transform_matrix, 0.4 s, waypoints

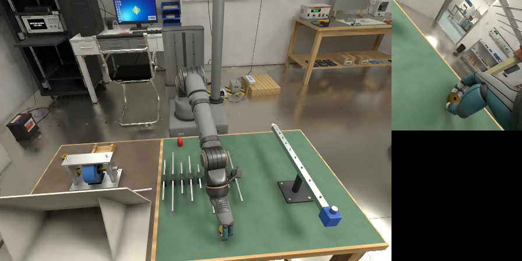R 683 70 13, 0 0 -100, 100 7 0, 20, tips 13 23 104, 18 55 105, 4 56 105. Base. Camera 1023 -28 637, -80 5 -60, 8 100 -2
matrix: -0.071 0.998 0.002 0.683 0.998 0.071 0.001 0.070 0.001 0.002 -1.000 0.013; gripper: 0.020; thumb: 0.013 0.023 0.104; index: 0.018 0.055 0.105; middle: 0.004 0.056 0.105
base: 0.000 0.000 0.000

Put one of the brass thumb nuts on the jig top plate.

matrix: -0.068 0.998 0.002 0.682 0.998 0.068 0.001 0.070 0.001 0.002 -1.000 0.018; gripper: 0.006; thumb: 0.014 0.032 0.101; index: 0.017 0.049 0.103; middle: 0.003 0.051 0.103
